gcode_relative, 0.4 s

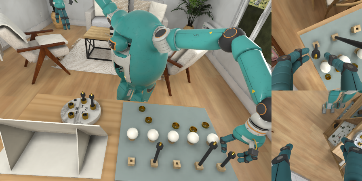R 353 -304 325, 0 0 -100, 0 100 0, 126, tips 0 -75 146, 12 74 147, -12 74 147. L 171 774 128, 0 0 -100, 39 -92 0, 39, tips 0 29 145, 12 -28 147, -12 -27 146. Base. Camera 697 740 646, -56 -55 -62, -75 65 10

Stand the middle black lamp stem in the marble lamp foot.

T2 G91 G1 X0.0 Y0.5 Z-4.2 A0.0 B0.0 C0.0 S30.6
T2 M100 (thumb) 0.0 -8.1 0.0
T2 M100 (index) 0.0 8.1 0.1
T2 M100 (middle) 0.0 8.6 0.1
